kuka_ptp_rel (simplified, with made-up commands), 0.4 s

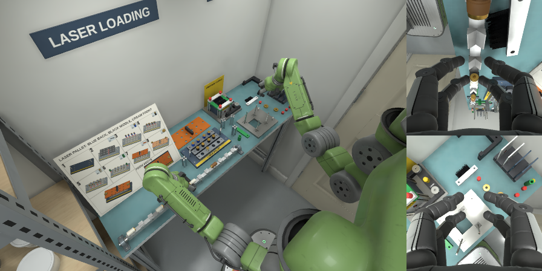R joints 19 -3 86 40 132 115 -112, 594 -423 166, 39 -31 -87, -62 -78 0, 30, tips 19 -23 146, 18 23 147, -18 23 147, -18 -23 147. L joints 13 -14 71 55 147 151 -61, 495 176 36, 2 -45 -89, 100 4 0, 30, tips 18 23 147, 18 -23 147, -18 -14 147, -18 14 147. Torso joints 684. Base. Camera 151 381 874, 48 -40 -78, -64 -77 0

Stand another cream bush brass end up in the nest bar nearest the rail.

R: GRIP(30.0)
L: PTP_REL {A1 -0.84, A2 -0.37, A3 2.77, A4 -0.94, A5 -2.54, A6 2.04, A7 -0.99}
L: SET_ring({ring_x 0.0, ring_y -1.0, ring_z -0.1})
